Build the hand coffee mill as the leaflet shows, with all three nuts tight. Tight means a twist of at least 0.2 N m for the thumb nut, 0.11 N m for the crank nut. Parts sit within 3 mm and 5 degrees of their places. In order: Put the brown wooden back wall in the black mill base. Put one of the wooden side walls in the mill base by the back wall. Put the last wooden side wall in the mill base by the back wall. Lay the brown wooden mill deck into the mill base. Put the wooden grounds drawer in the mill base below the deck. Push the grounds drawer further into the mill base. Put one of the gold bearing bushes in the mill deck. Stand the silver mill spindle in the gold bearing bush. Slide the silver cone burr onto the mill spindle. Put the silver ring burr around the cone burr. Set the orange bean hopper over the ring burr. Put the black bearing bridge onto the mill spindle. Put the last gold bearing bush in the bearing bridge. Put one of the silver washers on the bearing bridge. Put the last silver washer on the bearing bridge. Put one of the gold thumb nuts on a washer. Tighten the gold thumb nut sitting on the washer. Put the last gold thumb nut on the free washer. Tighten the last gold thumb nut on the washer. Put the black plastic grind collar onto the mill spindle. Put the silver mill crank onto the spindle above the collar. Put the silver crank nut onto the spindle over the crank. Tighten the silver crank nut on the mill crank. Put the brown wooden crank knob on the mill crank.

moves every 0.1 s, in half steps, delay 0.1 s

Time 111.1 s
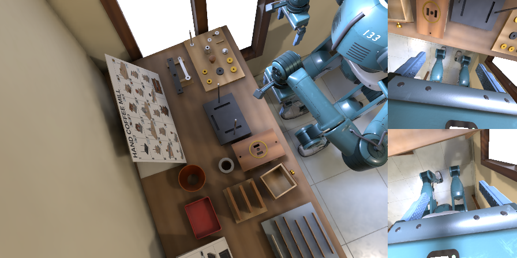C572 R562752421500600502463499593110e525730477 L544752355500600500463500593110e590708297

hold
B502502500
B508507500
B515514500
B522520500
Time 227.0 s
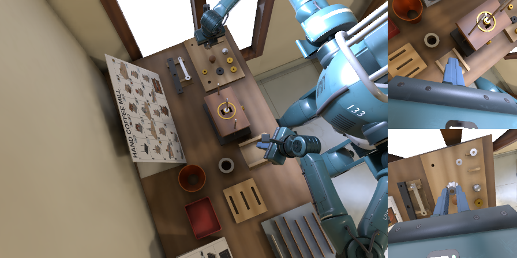C572 R489786433492597523593499537017e548724472 L531768320451584524544500590000e577707234

R512426433
R512432433e455484473 Le502500499
R515438429
R517442426
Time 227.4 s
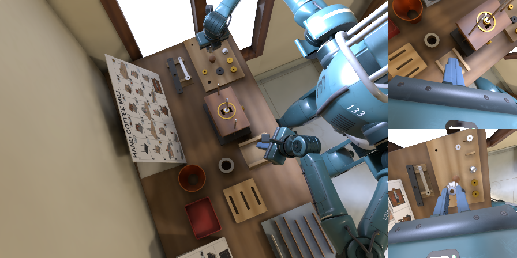C572 R492770419492597524593499537017e540722468 L531768319451584524544500590000e577707234

R523450423
R523452420
R522454418
R520456417e449456439
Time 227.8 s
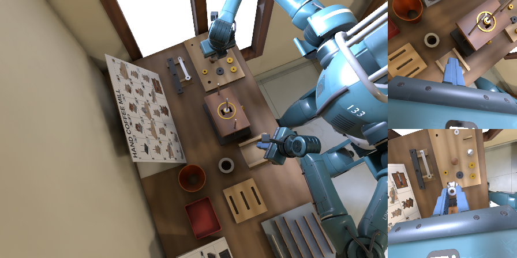C572 R497758402492597524593499537017e529717459 L530768319451584524544500590000e577707234

R516458415e458436434
R513466419e467432434
R515474422e474438434
R515482422e476450433
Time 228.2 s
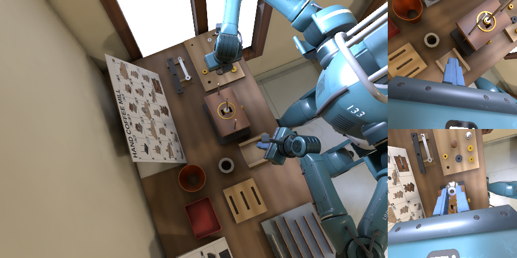C572 R501749384492597524593499537017e519705445 L531768319451584524544500590000e577707234

R515488422e479456431
R516490427e484456431
R516492431e487466436
R511500450
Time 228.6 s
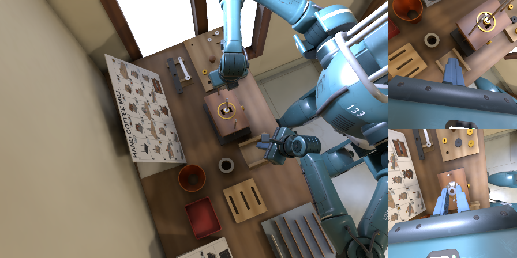C572 R504746367492597524593499537017e515694429 L530768319451584524544500590000e577707234

R505508469
R503508485
R502506492
hold
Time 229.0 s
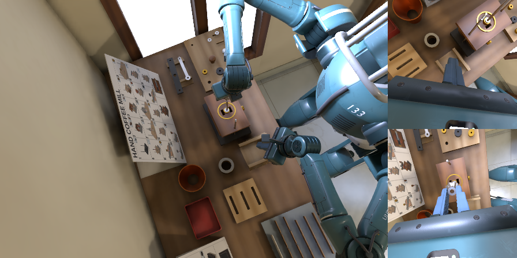C572 R506747360492597524593499537017e513692422 L530768319452584524544500590000e577707234

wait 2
R500500500
R499502498
R499504498
R497506499
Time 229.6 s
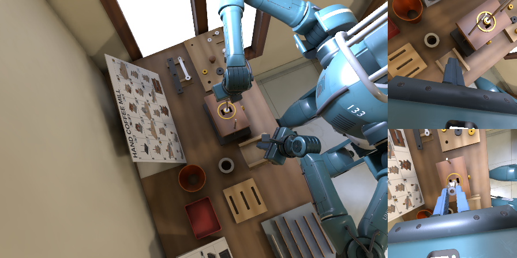C572 R506748359492597524593499537017e512692421 L531768319451584524544500590000e577707234

R499506498
R501506497
R501508497
R501510497
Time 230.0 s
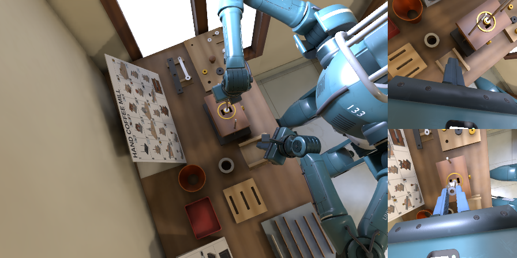C572 R506749359492597524593499537017e512693421 L530768319451584524544500590000e577707234

R501510497
R500510500
R500510500
R500510500
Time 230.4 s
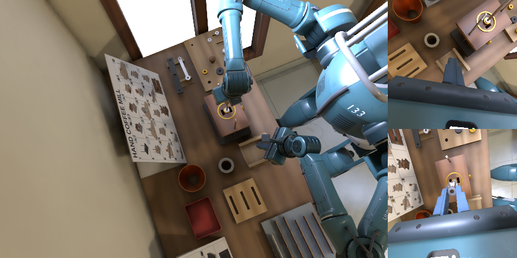C572 R506751358492597524593499537017e511694420 L531768319451584524544500590000e577707234

R500508500
R501508502
R498510501
R498510501
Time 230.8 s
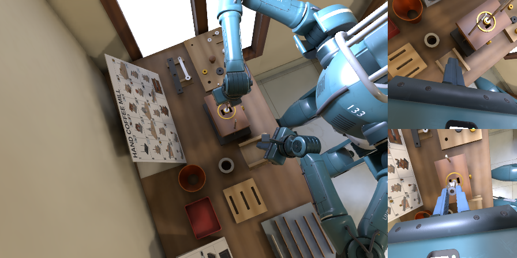C572 R506754358492597524593499537017e511695420 L531768319451584524544500590000e577707234

R499510498
R500500500
hold
hold
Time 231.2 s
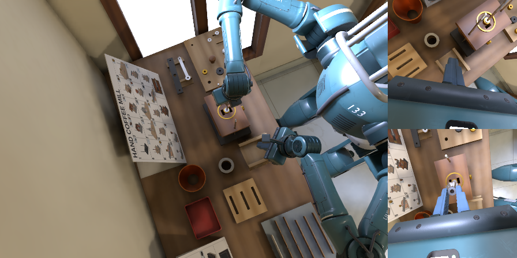C572 R506754358492597524593499537017e511695420 L531768319451584524544500590000e577707234

hold
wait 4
R501498502
R502498503
hold
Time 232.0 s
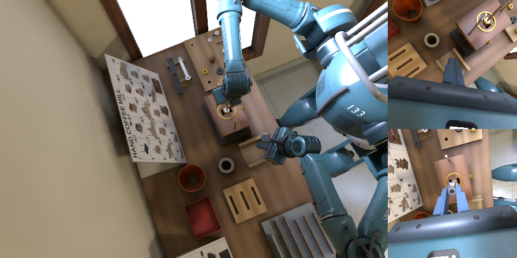C572 R506754358492597524593499537017e511695420 L531768319451584524544500590000e577707234

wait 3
R500500500
R500502500
R499506498
R499506498
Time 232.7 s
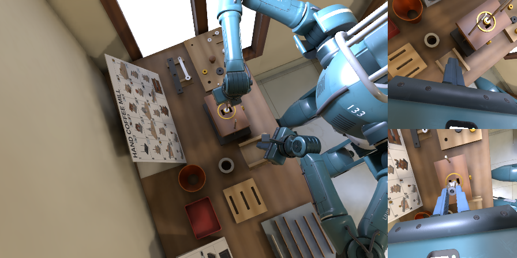C572 R506754359492597524593499537017e511695421 L531768319451584524544500590000e577707234

R499506498
R500506500
R502506499
R502504499
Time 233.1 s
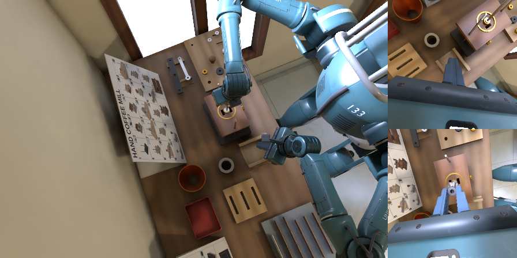C572 R506756359492597524593499537017e511696420 L531768319451584524544500590000e577707234

R502504499
R500506500
R500508500
R500508500
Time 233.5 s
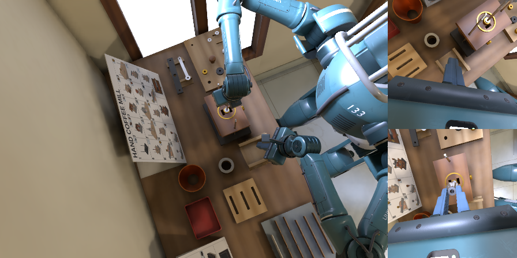C572 R506757358492597524593499537017e510696420 L531768319451584524544500590000e577707234

R500510500
R500512500
R498512501
R500510500
